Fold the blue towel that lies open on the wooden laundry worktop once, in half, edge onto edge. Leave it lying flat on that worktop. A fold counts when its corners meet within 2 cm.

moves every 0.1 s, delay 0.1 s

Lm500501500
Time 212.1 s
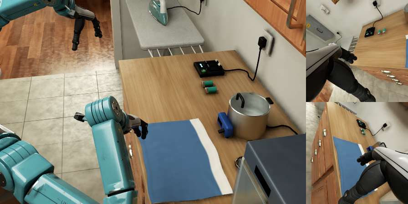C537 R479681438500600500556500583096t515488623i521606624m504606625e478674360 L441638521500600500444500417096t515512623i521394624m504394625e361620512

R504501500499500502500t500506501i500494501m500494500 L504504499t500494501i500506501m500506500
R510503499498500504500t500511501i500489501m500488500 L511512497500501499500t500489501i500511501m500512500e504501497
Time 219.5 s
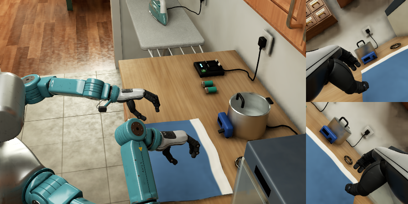C537 R519699449537593506587464533044t515517624i521576625m504576625e490701376 L494706508559580488420555478043t515482624i521424625m504424625e379697534

R494493514499495494500e494477496
R496495508499497494500e490476492
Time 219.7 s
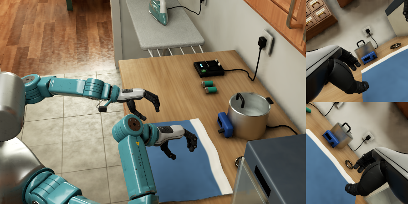C537 R518697452541591506584460536044t515517624i521576625m504576625e489696375 L494705507559580488420555478043t515482624i521424625m504424625e379697534

R499498503499499496500e487476490
R501500497499501497500e485478487
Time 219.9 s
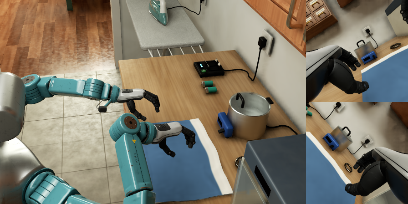C537 R518697453543590505583458537044t515517624i521576625m504576625e488693374 L494706508559580488420555478043t515482624i521424625m504424625e379697534

R503501491500502498500e483482485
R505503487501503499500e481486483
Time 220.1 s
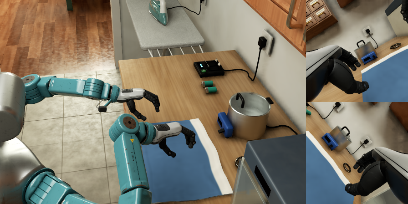C537 R519697451545589504582456536044t515517624i521576625m504576625e483687370 L493705507559580488420555478043t515482624i521424625m504424625e379697534

R506505483502504500500e478488481
R506507480502505501500e478490481
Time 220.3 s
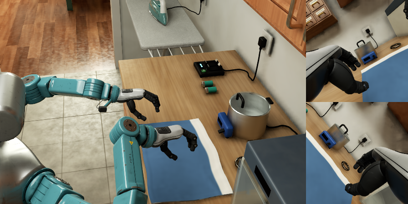C537 R520698447546589504583456533044t515517624i521576625m504576625e478684366 L494706508559580488420555478043t515482624i521424625m504424625e379697534

R506508478503506502500e479494482
R505509478504506503500e480497483
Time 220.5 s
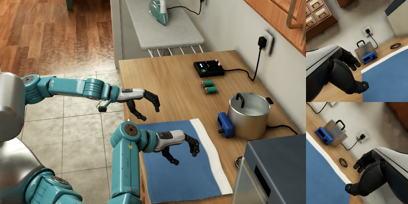C537 R521699443545589504585456529044t515517624i521576625m504576625e474683362 L494705507559580488420555478043t515482624i521424625m504424625e379697534

R504509479504506503500
R504508481504505503500
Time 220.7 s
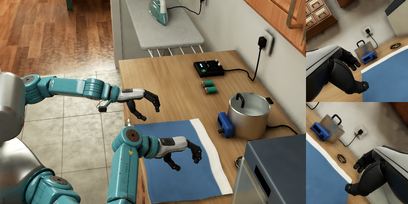C537 R522701439543590505587457525044t515517624i521576625m504576625e472682360 L494705507559580488420555478043t515482624i521424625m504424625e379697534

R503507485504504503500
R502506489503503502500
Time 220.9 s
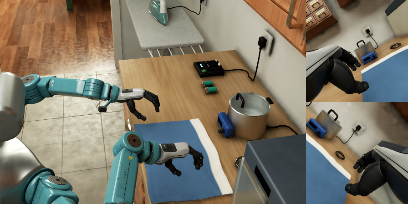C537 R523702436542591507588458521044t515517624i521576625m504576625e468683357 L494705507559580488420555478043t515482624i521424625m504424625e379697534

R501504492502502502500
R501502496501501501500
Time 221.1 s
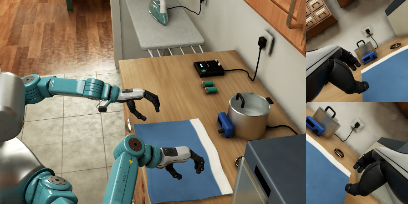C537 R523704433540591508589459518044t515517624i521576625m504576625e465683354 L494705507559580488420555478043t515482624i521424625m504424625e379697534

hold
R500500500
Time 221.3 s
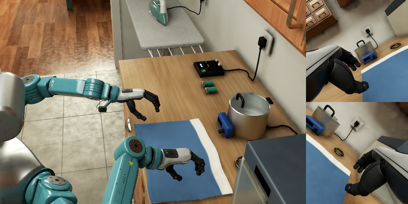C537 R523704433540591508590459518044t515517624i521576625m504576625e465683354 L494705507559580488420555478043t515482624i521424625m504424625e379697534

hold
hold
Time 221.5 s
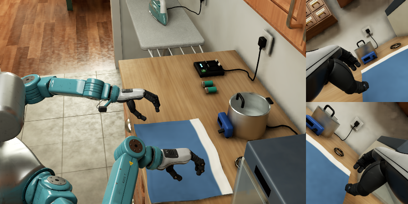C537 R523704433540591508590459518044t515517624i521576625m504576625e465683354 L494705507559580488420555478043t515482624i521424625m504424625e379697534

R500499500
Re500504501 L500499500e500501501
